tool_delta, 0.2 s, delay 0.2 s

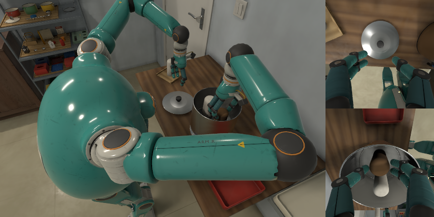R 210 526 463, 0 100 0, -92 0 -39, 48, tips 0 -33 145, 12 32 147, -12 32 147. L 65 594 748, 0 100 0, 38 0 -93, 55, tips 0 37 145, 12 -35 146, -12 -35 146. Base. Camera 770, -2 74 68, 100 3 0

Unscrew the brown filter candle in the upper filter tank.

R500499497500500577502t500500500i500501500m500500500 L500500500500500500501t500500500i500500500m500500500 B500500500
